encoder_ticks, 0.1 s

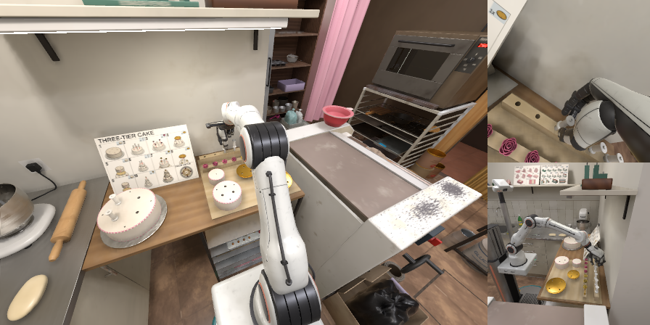R joints 6 35 74 -4 40 -21, 829 -47 1024, 0 0 -100, 100 0 0, 29, tips 21 41 177, 34 90 178, 9 92 178, -14 57 94, -31 55 85. Torso joints 525. Base. Camera 21 127 1599, 70 -26 -66, -35 -94 0
2118,2448,2885,2004,2503,1810,29,21,41,177,34,90,178,9,92,178,-14,57,94,-31,55,85,525,0,0,2048

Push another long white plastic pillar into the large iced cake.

2118,2448,2885,2005,2503,1810,20,21,46,177,34,84,178,9,87,178,-14,57,93,-30,56,85,525,0,0,2048
